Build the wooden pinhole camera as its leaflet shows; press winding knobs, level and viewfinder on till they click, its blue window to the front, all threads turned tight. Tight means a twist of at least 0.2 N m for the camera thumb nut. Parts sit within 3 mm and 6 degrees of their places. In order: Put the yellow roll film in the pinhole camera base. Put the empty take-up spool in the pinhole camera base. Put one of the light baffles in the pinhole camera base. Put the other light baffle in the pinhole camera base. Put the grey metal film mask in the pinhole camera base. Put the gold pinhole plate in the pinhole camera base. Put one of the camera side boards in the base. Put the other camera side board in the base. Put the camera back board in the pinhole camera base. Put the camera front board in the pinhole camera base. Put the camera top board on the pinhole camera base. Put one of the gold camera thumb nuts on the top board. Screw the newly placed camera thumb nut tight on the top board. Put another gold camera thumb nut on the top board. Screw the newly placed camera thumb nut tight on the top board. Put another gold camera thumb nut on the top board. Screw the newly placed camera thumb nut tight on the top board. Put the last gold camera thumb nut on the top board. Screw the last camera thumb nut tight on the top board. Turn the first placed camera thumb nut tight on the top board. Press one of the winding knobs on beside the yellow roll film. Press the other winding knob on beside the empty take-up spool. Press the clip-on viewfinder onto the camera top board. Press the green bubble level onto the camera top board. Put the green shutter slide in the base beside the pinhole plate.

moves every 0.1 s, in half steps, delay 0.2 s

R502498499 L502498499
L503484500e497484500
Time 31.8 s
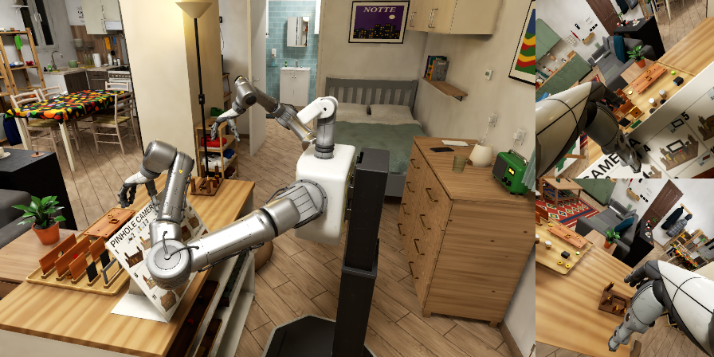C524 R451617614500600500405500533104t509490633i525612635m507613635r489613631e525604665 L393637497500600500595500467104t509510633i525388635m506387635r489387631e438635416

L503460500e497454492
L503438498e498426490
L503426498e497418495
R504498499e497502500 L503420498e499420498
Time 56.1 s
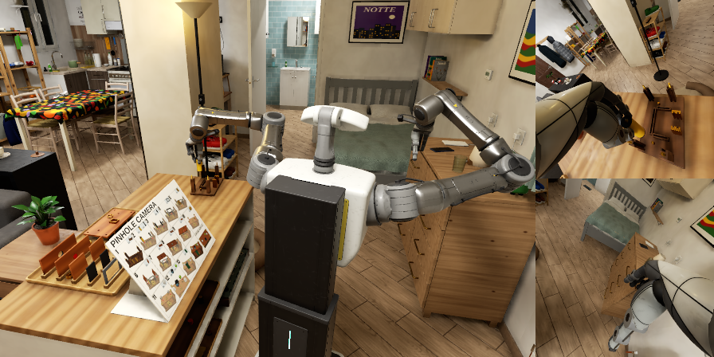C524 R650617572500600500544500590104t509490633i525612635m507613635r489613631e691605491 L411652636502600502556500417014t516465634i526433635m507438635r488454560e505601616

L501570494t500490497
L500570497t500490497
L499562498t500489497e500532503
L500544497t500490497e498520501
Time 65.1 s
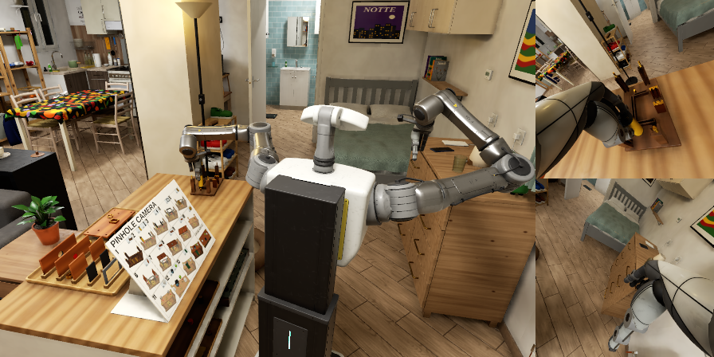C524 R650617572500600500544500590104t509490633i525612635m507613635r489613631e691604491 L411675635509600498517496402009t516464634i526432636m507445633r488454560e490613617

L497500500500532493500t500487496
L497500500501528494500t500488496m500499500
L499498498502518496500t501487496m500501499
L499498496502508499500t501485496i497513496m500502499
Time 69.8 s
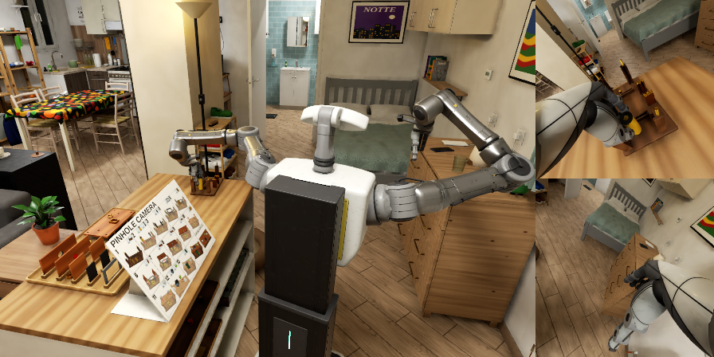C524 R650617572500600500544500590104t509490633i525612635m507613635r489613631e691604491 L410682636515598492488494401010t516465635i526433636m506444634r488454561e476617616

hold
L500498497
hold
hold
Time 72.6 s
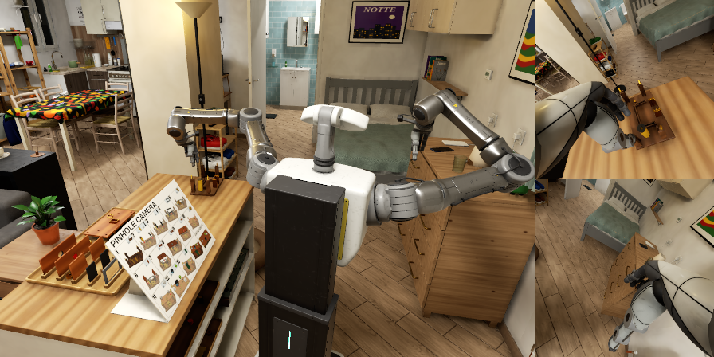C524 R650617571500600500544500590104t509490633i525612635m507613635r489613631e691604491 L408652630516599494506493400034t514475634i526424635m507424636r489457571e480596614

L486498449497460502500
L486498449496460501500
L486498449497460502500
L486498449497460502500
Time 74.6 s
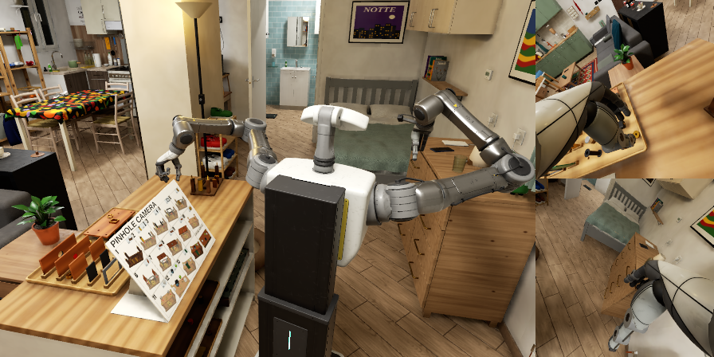C524 R650617572500600500544500590104t509490633i525612635m507613635r489613631e691604491 L393651580510599504599490494034t514475634i526424635m507424636r489457571e482609616

L486498449497460502500
L486500449497460502500
L487500450497460502500
L487498450496460501500
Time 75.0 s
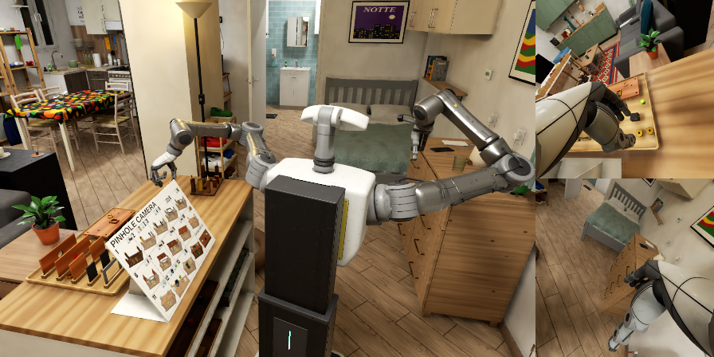C524 R650617572500600500544500590104t509490633i525612635m507613635r489613631e691604491 L390651570508600505597491522034t514475634i526424635m507424636r489457571e479613616

L486498449496460501500
L486498449496460501500
L486500449497460502500
L486498449497462502500
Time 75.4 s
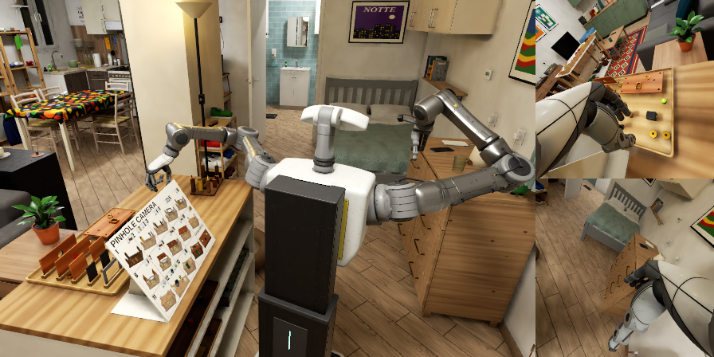C524 R650617572500600500544500590104t509490633i525612635m507613635r489613631e691604491 L387651560506600505587492549034t514475634i526424635m507424636r489457571e473618615

L486498449497462502500
L486498449497460502500
L487500450497460502500e459540483
L487500450496460501500
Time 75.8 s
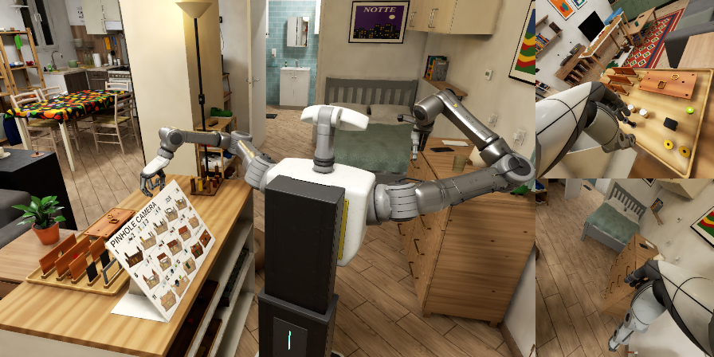C524 R650617572500600500544500590104t509490633i525612635m507613635r489613631e691604491 L384651550503600504570495571034t514475634i526424635m507424636r489457571e465623613

L486502449496460501500
L486506449497460502500
L487518450497460502500
L488534452497462502500
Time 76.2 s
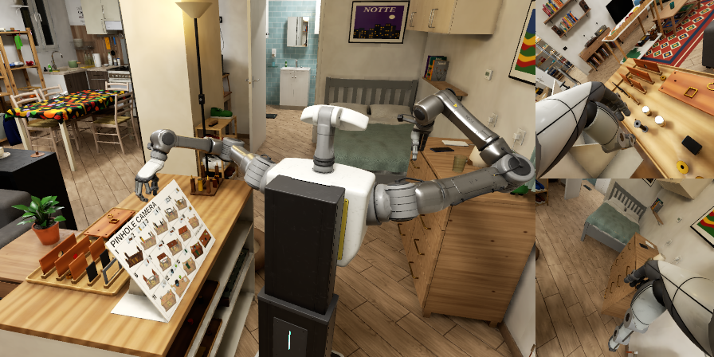C524 R650617572500600500544500590104t509490633i525612635m507613635r489613631e691604491 L381652540502600502547497588034t514475634i526424635m507424636r489457571e456629609

L491552462498472501500
L494566477498484501500
L498572490
L500570497500498500500
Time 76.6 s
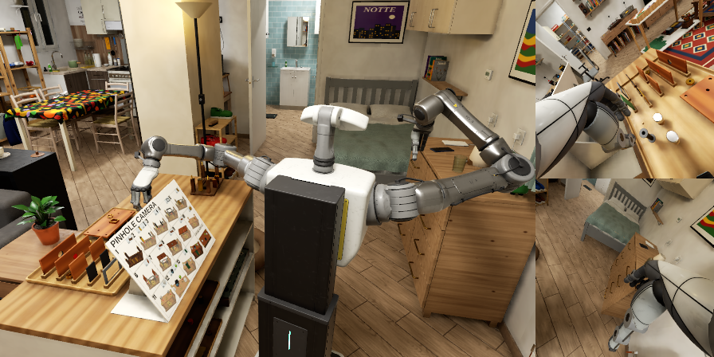C524 R649617572500600500544500590104t509490633i525612635m507613635r489613631e691605491 L379659531500600501523499597034t514475634i526424635m507424636r489457571e449634605

L502552499
L502524496
L502506496
L500498497
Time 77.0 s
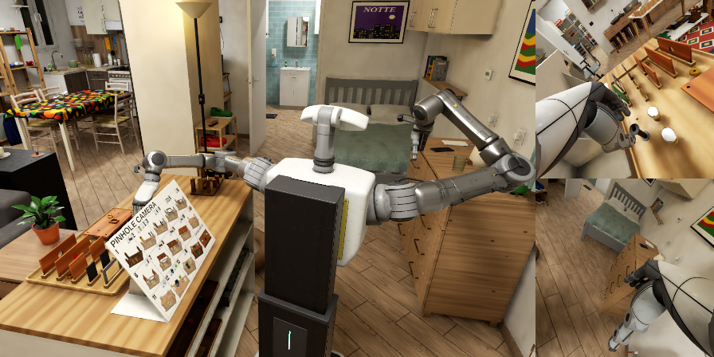C524 R650617572500600500544500590104t509490633i525612635m507613635r489613631e691605491 L378672530500600501520500598034t514475634i526424635m507424636r489457571e450641605

hold
L500504497
L500520497
L500530497
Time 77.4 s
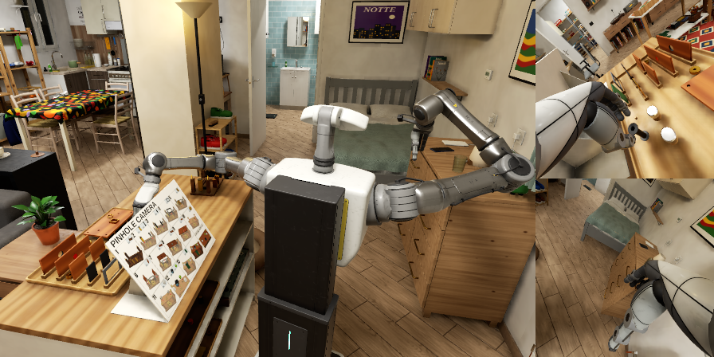C524 R650617572500600500544500590104t509490633i525612635m507613635r489613631e691604491 L378673530500600500520500598034t514475634i526424635m507424636r489457571e450642604

L500532497497500500500
L502530496
L500528497500500500500
L500522497
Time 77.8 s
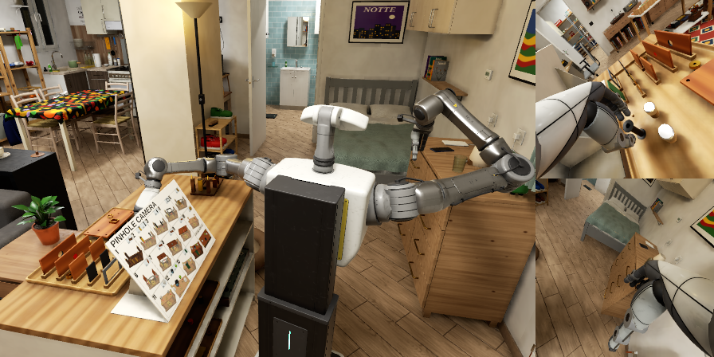C524 R650617572500600500544500590104t509490633i525612635m507613635r489613631e691604491 L378679530500600499520501598034t514475634i526424635m507424636r489457571e451645604

hold
hold
hold
Lt501496500i500504500m500504500
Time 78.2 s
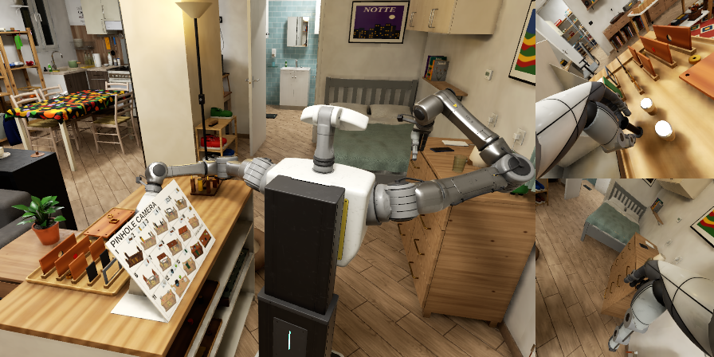C524 R650617572500600500544500590104t509490633i525612635m507613635r489613631e691604491 L378683530500600500520500598034t514475634i526424635m507424636r489457571e452647604

Lt501495500i500505500m500505500
Lt501495500i500505500m500506500
Lt501496500i500505500m500506500
Lt501496500i500505500m500506500
Lt501496500i500506500m500506500
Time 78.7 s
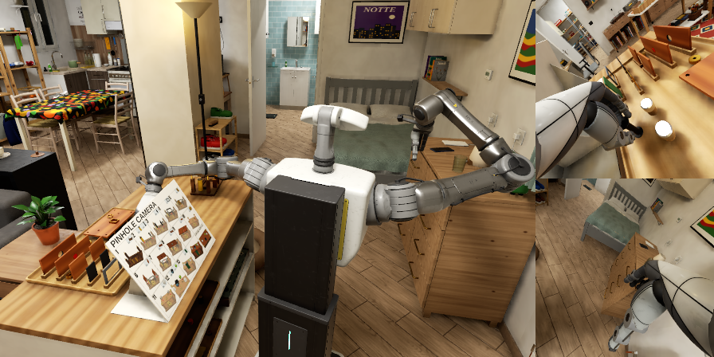C524 R650617572500600500544500590104t509490633i525612635m507613635r489613631e691604491 L378683530500600500520500598024t515470634i526429636m507430636r489457571e452647604

Lt501496500i500506500m500506500
Lt501496500i500506500m500506500
Lt501496500i500506500m500506500
Lt500501500i500506499m500501499
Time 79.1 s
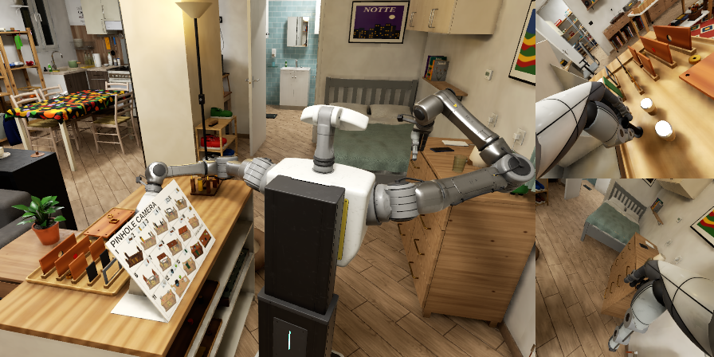C524 R650617572500600500544500590104t509490633i525612635m507613635r489613631e691604491 L378683530500600500520500598011t516465634i526437636m507438636r489457571e452647604

Lt500499500i500505500m499502499
Lt501492498i499503499m499505498r500500499
Lt502485496i498504498m499507497r500500497
Lt501487497m500506498
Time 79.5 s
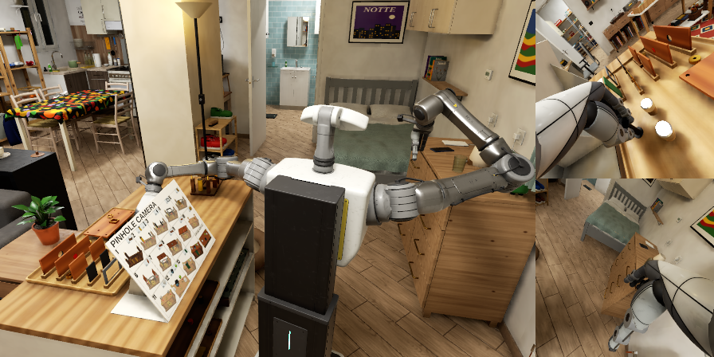C524 R650617572500600500544500590104t509490633i525612635m507613635r489613631e691604491 L378683530500600500520500598008t516465635i526442636m507440636r489457571e452647604

L500488497t501488496i499506497m500506497r500500497
L500466497t501489496i499507497r500500497
L500442497t501489496r500500497
L502420499t500489497i498506498r500500497
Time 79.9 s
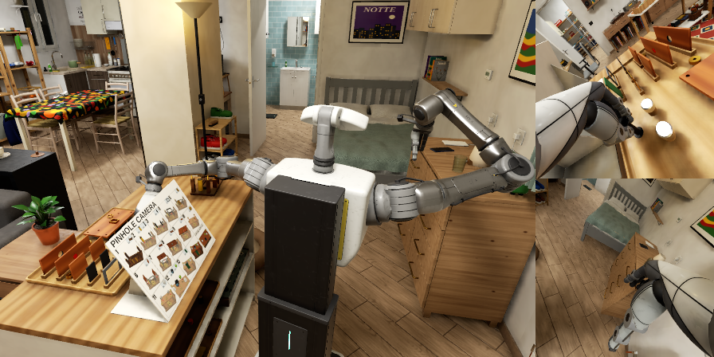C524 R650617572500600500544500590104t509490633i525612635m507613635r489613631e691604491 L378682530500600500520500598005t516462634i526441635m507441636r489457567e452647604

L500408497t500489497r500499497e487450506
L500400497t501487496i498507498m499507497r500499497
L500406497t501486495i498508497r500499497
L500420497t501484494m499508496r500499498
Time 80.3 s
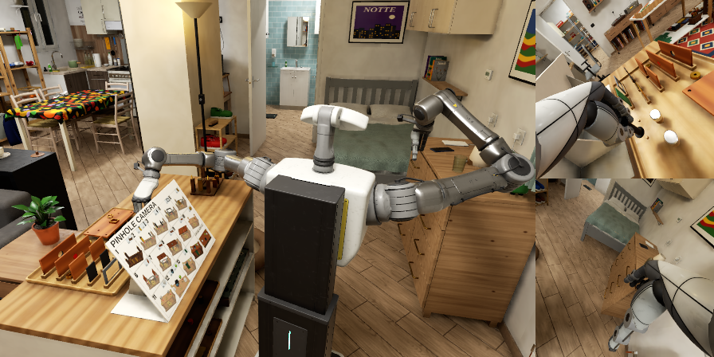C524 R650617572500600500544500590104t509490633i525612635m507613635r489613631e691604491 L378665530500600500520500598005t516462634i526441635m507442635r489456563e450640605

L500444497t501484494i498509496r500499499
L500474497t500485495r500498499
Lt500488496i498508497m500506497
Lt499491497i498506498m501505498
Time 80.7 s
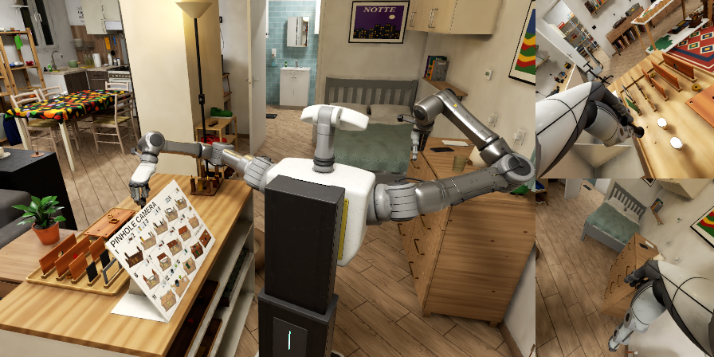C524 R650617572500600500544500590104t509490633i525612635m507613635r489613631e691604491 L378651530500600500520500598003t517461633i526441635m506442635r489455561e446631604

Lt499490497
Lt499490497m500505498
Lt499489497
Lt499489497
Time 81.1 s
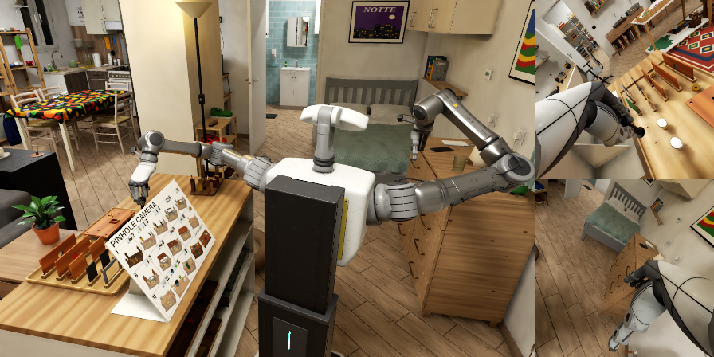C524 R649617572500600500544500590104t509490633i525612635m507613635r489613631e691604491 L378651530500600500520500598005t516462634i525441635m507442636r489453560e446631604

Lt499489497
Lt499489497
Lt499489497
Lt499489497
L503498500t499490497
L508498526500504500500t499490497
L517500556500510500500t499489497
L525498588497516500500t498489497
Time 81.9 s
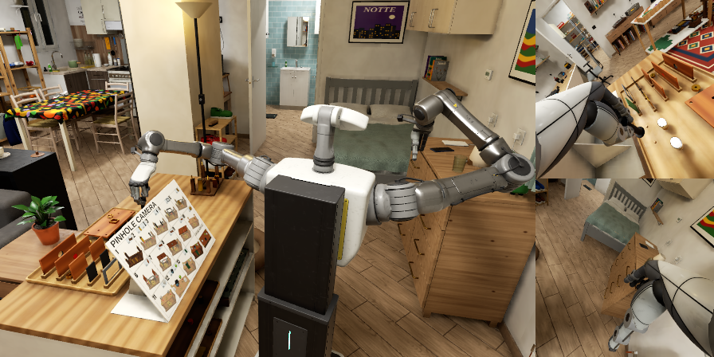C524 R649617572500600500544500590104t509490633i525612635m507613635r489613631e691604491 L378651530500600500520500598005t516462634i525441635m507442636r489453560e446631604

L530498603497518500500t498489497
L531498610499518498500t498489496
L531498610499518498500t499487495i499508497m500506497
L529498609499518498500t499485495m500507497e581504522
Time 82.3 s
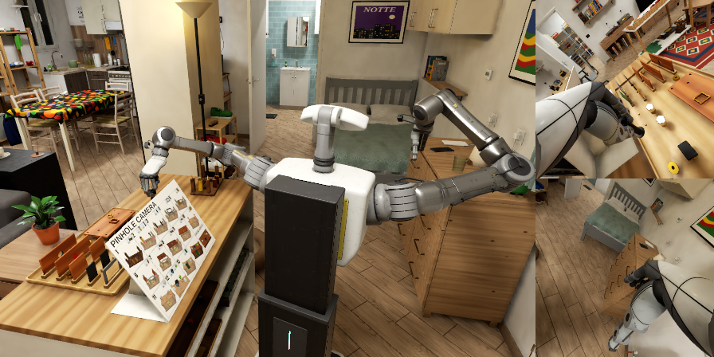C524 R650617572500600500544500590104t509490633i525612635m507613635r489613631e691604491 L383651549500600498530502595005t516462634i525441635m507442636r489453560e459635610

L531498610500518500500t499485494i498509496m499507496e581500519
L531498610500518500500t498485495e574498515
L531498610499518498500t498485495
L529500611499518498500t498485495i498508497
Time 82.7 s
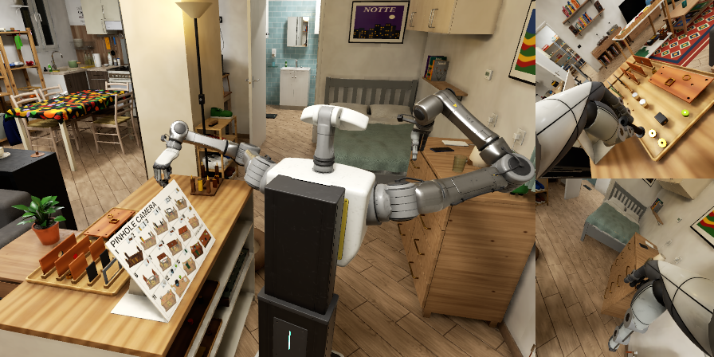C524 R649617572500600500544500590104t509490633i525612635m507613635r489613631e691604491 L390651572500600496542503591003t517461634i526441635m507442635r489453560e475636614

L529498611499518498500t498485495
L531500610499518498500t498485495
L531498610500520500500t498485495e547486504
L531498610502520499500t498485495i498509497
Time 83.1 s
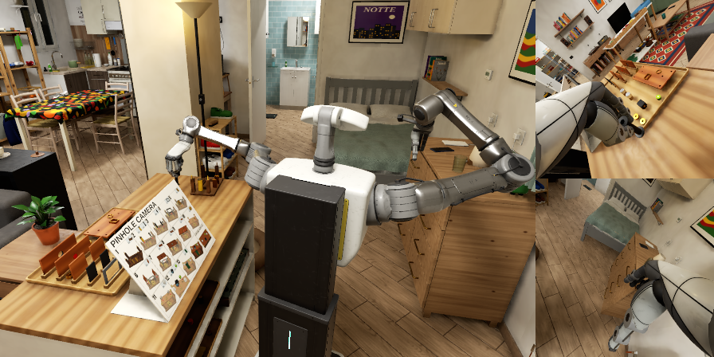C524 R650617572500600500544500590104t509490633i525612635m507613635r489613631e691604491 L396651595500600494553505584003t517461634i526441635m506442635r489453560e488637616

L529498611502518499500t498485495
L528498610499518498500t498486495
L528500610499518498500t497485495
L529500611500520500500t497485495m500506497e512476504
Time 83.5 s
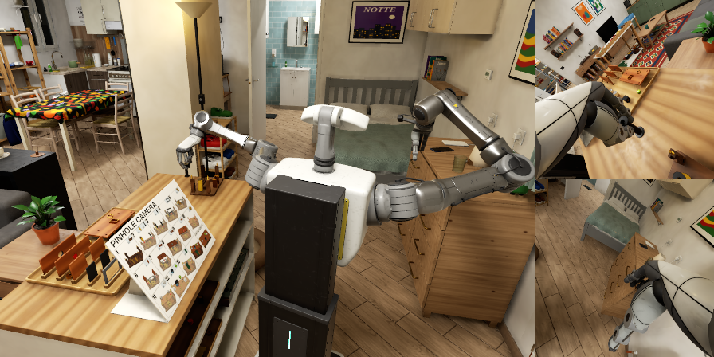C524 R650617572500600500544500590104t509490633i525612635m507613635r489613631e691604491 L402651618499600493564506577003t517461634i526441635m506442635r489453560e495634616

L529498611502520499500t497485495
L531496610502518499500t497485495
L528498610502518499500t497485495
L528500610500518500500t497485495
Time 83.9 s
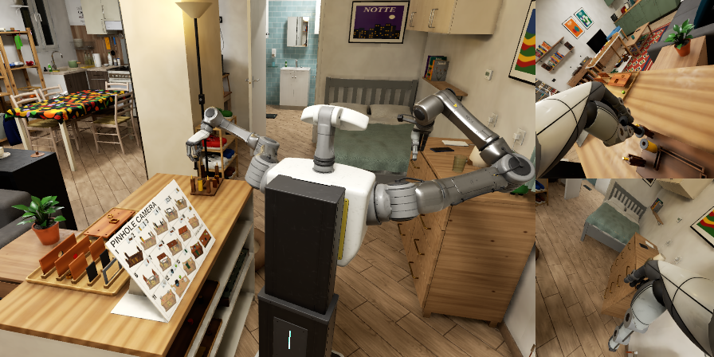C524 R650617572500600500544500590104t509490633i525612635m507613635r489613631e691604491 L409651642499600491574507567003t517461634i526441635m506442635r489453560e497630617

L527504605499518498500t497485495
L520524584502516499500t497485495
L513546557503512498500t497485495
L505568528t497485495
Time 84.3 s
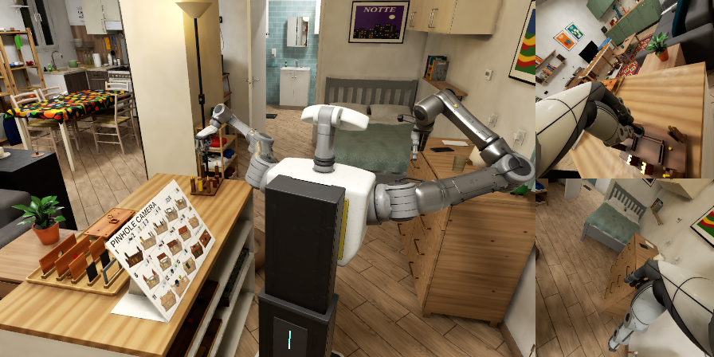C524 R650617572500600500544500590104t509490633i525612635m507613635r489613631e691604491 L415652664498599489581508558003t517461634i526441635m506442635r489453560e491625617

L500576507t497485495e496532498
L499576498t496485495
L499566496t496485495m500506498
L499548496t496488496i497508497m500505498
